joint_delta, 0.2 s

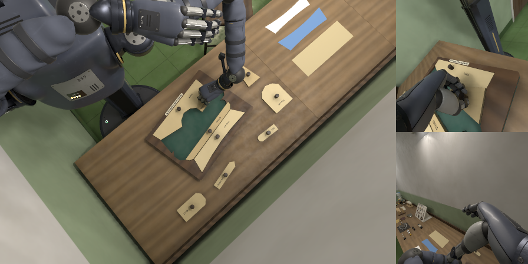R joints 148 -9 -78 85 -83 36 -77, 210 352 699, -25 73 -64, 79 54 30, 96, tips 15 -12 123, 21 106 124, 4 106 125, -13 107 122, -28 104 102. L joints 68 99 -118 108 129 -49 -121, 208 415 44, 0 -2 -100, 10 99 -2, 10, tips 16 -35 124, 22 -59 125, 3 -60 125, -12 -55 122, -28 -57 109. Torso joints 789. Camera 524 212 1181, -15 8 -99, 43 91 1

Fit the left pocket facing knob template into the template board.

R500500500501500500500500t500500500 L498497496497503504495490t501486495i499510496m501506497r500500500l500500500
